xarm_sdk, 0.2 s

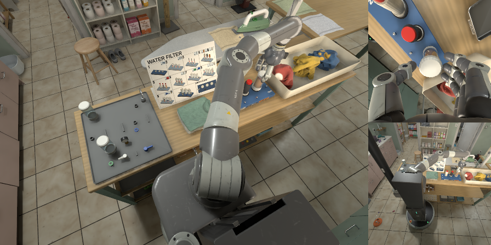R 476 -623 161, 0 0 -100, 79 -62 0, 65, tips 0 -45 176, 30 42 178, 0 43 178, -30 43 178. Base. Head -26 60. Camera 0 127 894, 45 -22 -87, -44 -90 0
arm.set_servo_cartesian([475.9, -623.1, 161.0, -180.0, -0.2, 51.9])
arm.set_gripper_position(362)
arm.move_thumb(0.0, -44.8, 176.0)
arm.move_index(30.3, 42.4, 177.6)
arm.move_middle(0.0, 43.3, 178.0)
arm.move_ring(-30.3, 43.0, 178.4)
base.move(0.0, 0.0, 0.0)
head.move(-26.0, 59.9)

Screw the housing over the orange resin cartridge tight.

arm.set_servo_cartesian([475.6, -624.1, 161.7, -180.0, -0.2, 76.4])
arm.move_thumb(0.0, -45.2, 176.1)
arm.move_index(30.3, 42.3, 177.6)
arm.move_middle(0.0, 43.0, 177.9)
arm.move_ring(-30.3, 42.9, 178.5)
